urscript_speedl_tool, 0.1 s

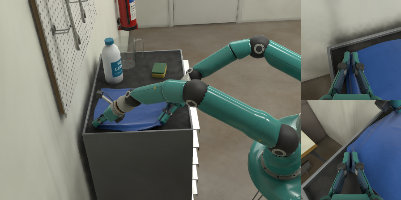R -1 955 1137, -61 51 -61, -67 7 74, 4. L -281 960 1138, -74 65 18, 29 8 95, 4. Camera 1945, -3 60 80, 100 6 0

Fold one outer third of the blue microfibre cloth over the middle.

speedl(in_tool([0.052, 0.034, -0.084, -0.04, 0.17, 0.70]), a=5) # right
rq_move(255) # right
speedl(in_tool([0.071, 0.044, -0.042, 0.26, 0.08, 0.73]), a=5) # left
rq_move(255) # left
